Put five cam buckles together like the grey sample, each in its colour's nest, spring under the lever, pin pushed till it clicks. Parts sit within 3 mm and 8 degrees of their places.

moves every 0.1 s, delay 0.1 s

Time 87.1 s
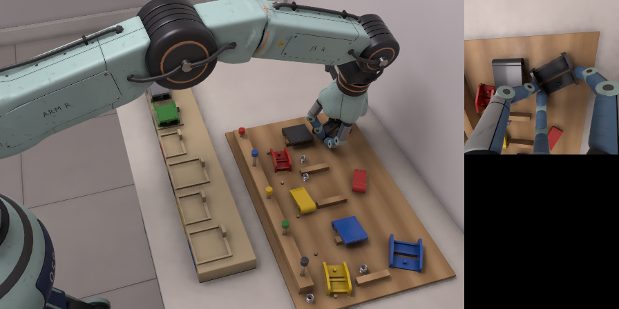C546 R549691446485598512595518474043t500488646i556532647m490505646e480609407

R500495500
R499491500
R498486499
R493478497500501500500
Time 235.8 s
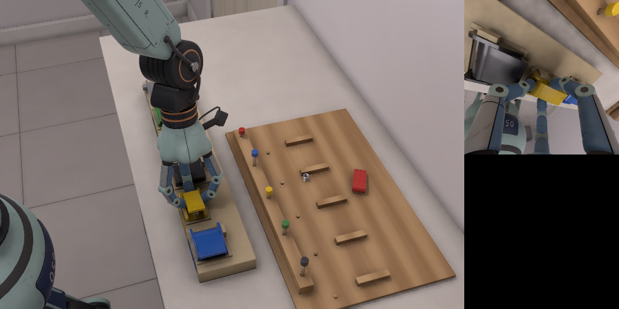C546 R482683400508596475528474408029t500480646i521512646m480512646e436550392

hold
hold
R499500501500501499500i493498497
Rm507498498
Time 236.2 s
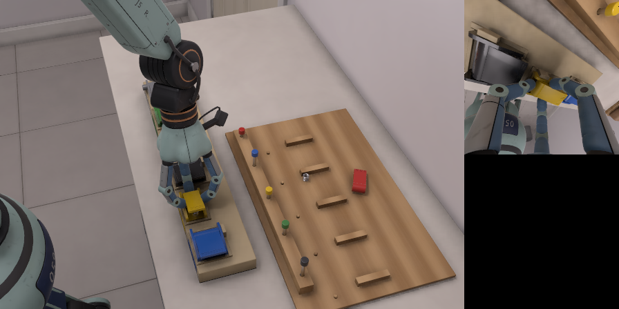C546 R482683400509596475527474408029t500480646i520512646m480512646e436549392

R499500501
hold
Rm508498497
hold
Rt500501500i494499498m506498498
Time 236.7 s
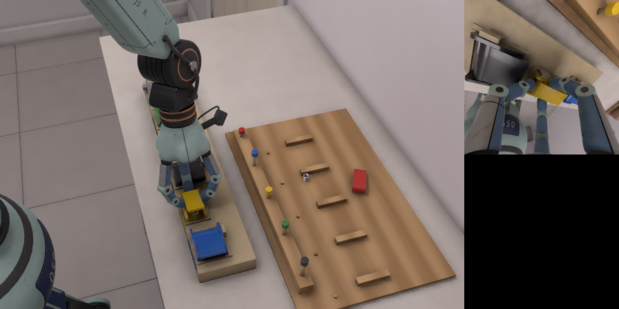C546 R482683400509596475527473407029t500480646i520512646m480512646e436549393

Ri498499500m502499500
Rt500499500i501500500m499501500
Rt500497500i503502500m497502500
Rt500496500i503502500m497502500
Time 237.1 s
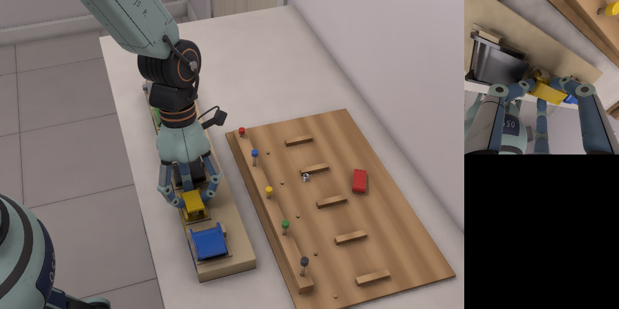C546 R482683400509596475527473407033t500478646i522512646m478513646e436549393

hold
Rt500497500i499500500
Ri499500500
hold
Rt500498500
Rm501500500
hold
Rt500497501
hold
R500498501
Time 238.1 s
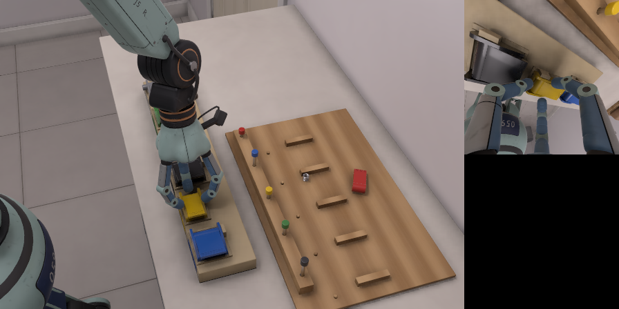C546 R482683400509596475527474407037t500475646i523514646m477514647e436549392

R501496501
R503491502500499500500
R506486502500497500500
R513484504502494500500t500499500i501500500m499500500
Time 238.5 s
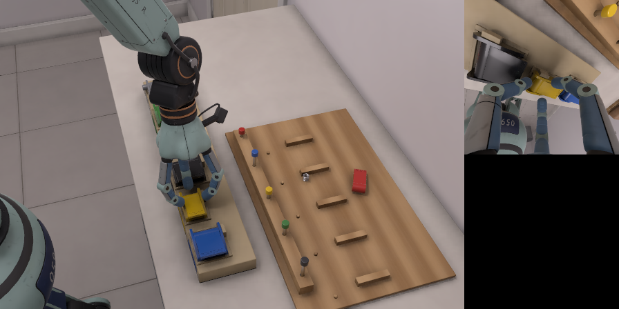C546 R483680400509596475528474408038t500473646i523514646m477514647e434548391

R521486507503491501500
R529490510503489502500
R535494512504486503500
R538497512505484503500
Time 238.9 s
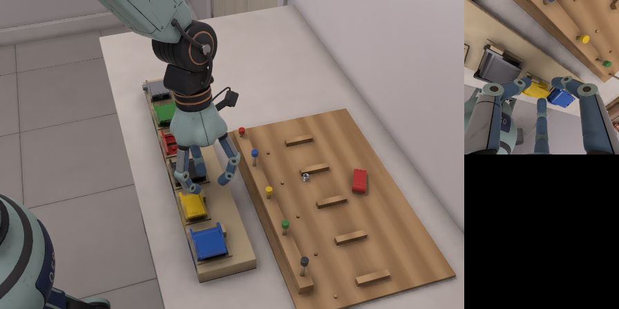C546 R493675404510598481542478412040t500472646i524514646m476514647e436549391

R539499512505484503500
R539500512505484503500
R539499513505484503500
R540499512504484503500
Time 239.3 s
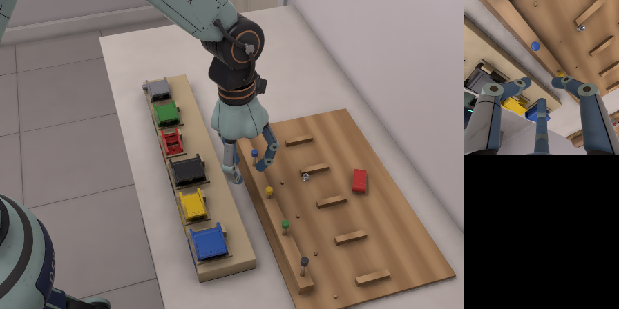C546 R510675410508599490563487423040t500472646i524514646m476514647e446555392

R542500512504484504500
R538506511503485504500
R534512510503486503500
R528519509503489502500
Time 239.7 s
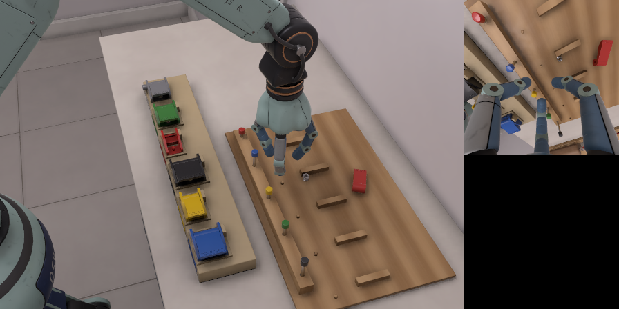C546 R527676415503600496579495439040t500472646i524514646m476514647e458566395

R522524508502491502500
R515523505501494501500
R509519503501496500500
R504512502
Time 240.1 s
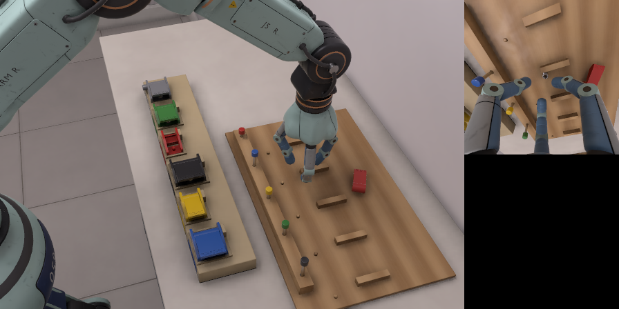C546 R535685418500600499586499449040t500472646i524514646m476514647e467575397

R501507501
R500502500500500500500
hold
R500500500
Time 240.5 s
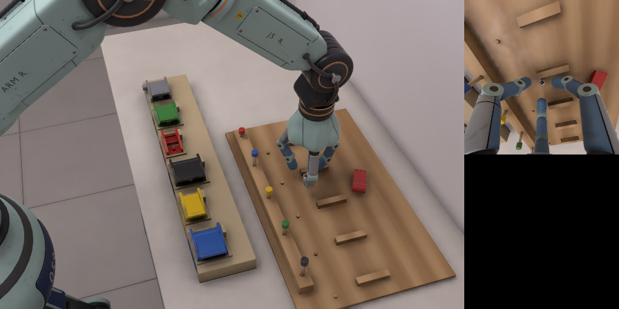C546 R536688419500600500587500450040t500472646i524514646m476514647e467576397

hold
Rt500506500i496498500m505497500
R501501500t500502500i499499500m502498500
Rt500505498i494497498m506496497
R501502500t500505500i496498500m504497500
R501503500t500504501
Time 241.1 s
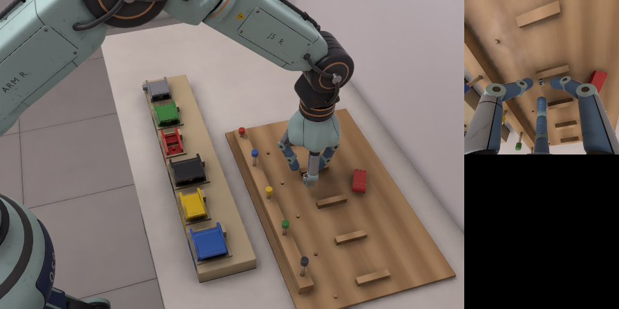C546 R536688419500600500587500450030t500477646i520512645m480511645e468577397

R501505500501500500500t500503501i498499501m502499501
R500506500t500503500i497498500m503498500
R500506500t500503499m503499499
R500506500t500505498i494497497m506497497
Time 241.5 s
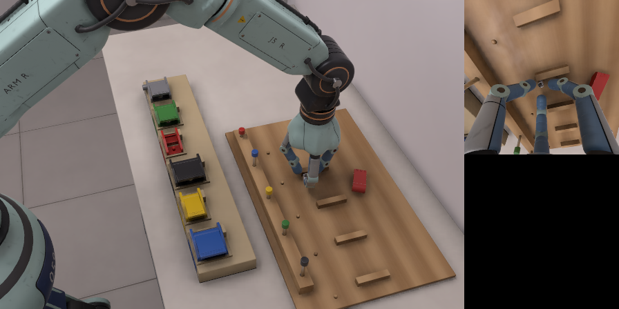C546 R537690419500600500587500450022t500482646i517510646m484509646e469578397

R500505500t500501500i499499500m501499500
R500504499t500503499i496498499m504498499
R500503500i497498499m503498499
R500503500t500498501i501501501m498501501
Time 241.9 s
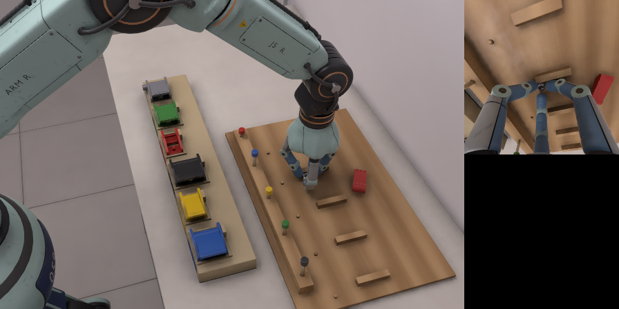C546 R536692419500600500587500450014t500484645i513508645m487507645e469579397

hold
Rt500497502
Rt500498501
hold
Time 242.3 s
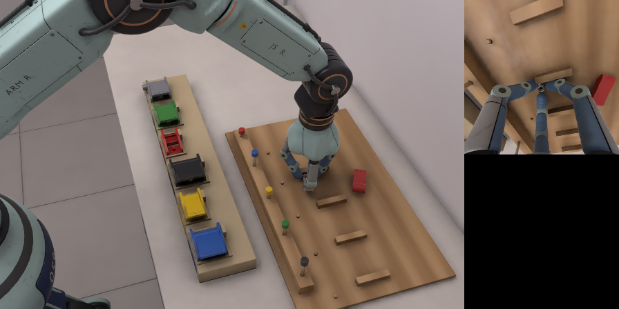C546 R536693419500600500587500450019t500482647i515509646m485509646e469579397

Rt500504500i497498500m503498500
Rt500505500
Ri497498500m504498500
Rt500504498i497498499m503498499
R501501500t500505497i496498498m504498498
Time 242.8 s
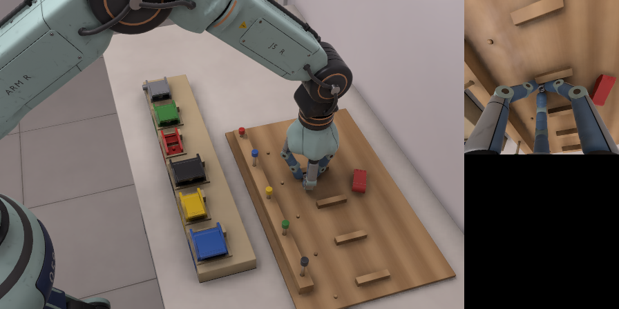C546 R536693419500600500587500450012t500485647i512507646m488507646e469579397

Rt500505498
Ri497498499
Rt500503499
hold
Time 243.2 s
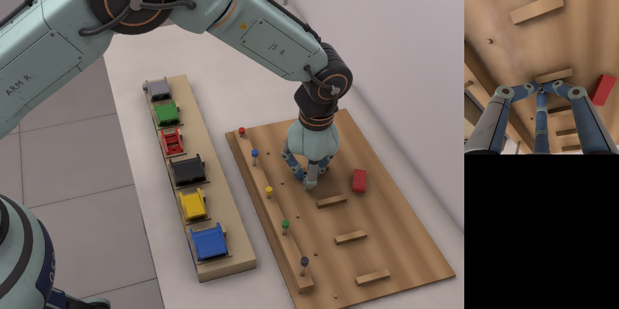C546 R536693419500600500587500450008t500487646i510507646m490506645e469579397

hold
hold
hold
R501500500
R501500499
